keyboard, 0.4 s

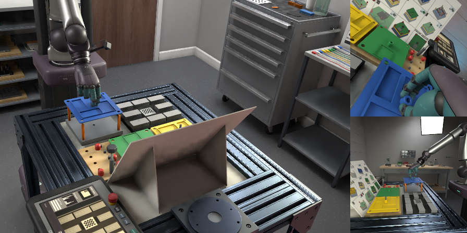R -231 676 1128, 2 100 0, 47 -1 -88, 9, tips 15 34 124, 24 57 125, 6 59 125, -10 43 56, -22 42 51. Base. Camera 1643, 5 53 84, 100 -9 0

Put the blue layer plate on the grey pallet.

> d1 f6 w1 l1 x9
